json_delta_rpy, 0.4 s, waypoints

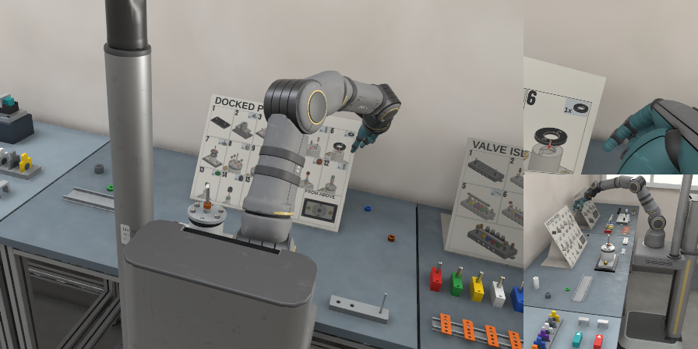R 608 -107 1075, 16 35 -92, 90 -44 -2, 18, tips 13 18 104, 13 61 105, 5 36 62. Base. Camera -558 -126 1592, 85 19 -48, 27 -96 9

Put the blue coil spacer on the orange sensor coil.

{"arm": {"position": {"x": 78.0, "y": -85.1, "z": -47.0}, "rotation": {"roll": 5.8, "pitch": -4.0, "yaw": 1.0}, "thumb": {"thumb_x": -0.1, "thumb_y": 0.5, "thumb_z": 0.0}, "index": {"index_x": -0.1, "index_y": 0.4, "index_z": -0.1}, "middle": {"middle_x": -0.3, "middle_y": 0.1, "middle_z": 0.6}}}
